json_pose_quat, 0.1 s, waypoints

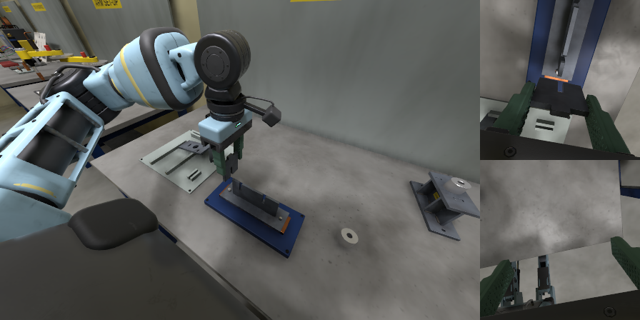R 383 -295 285, 0 0 -100, 0 -100 0, 110. L 419 223 158, 0 0 -100, -100 0 0, 55. Base. Head 34 42. Camera 200 47 416, 61 42 -67, 56 -83 0
{"right": {"position": [0.383, -0.295, 0.285], "rotation": [0.001, 1.000, 0.000, 0.000], "gripper": 0.110}, "left": {"position": [0.419, 0.223, 0.158], "rotation": [0.001, -0.706, 0.708, 0.000], "gripper": 0.055}, "base": [0.000, 0.000, 0.000], "head": [0.594, 0.735]}

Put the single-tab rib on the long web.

{"right": {"rotation": [0.000, 1.000, 0.000, 0.001]}, "left": {"position": [0.419, 0.176, 0.172], "rotation": [-0.001, -0.706, 0.708, -0.002], "gripper": 0.045}, "base": [0.001, 0.000, 0.000], "head": [0.582, 0.736]}
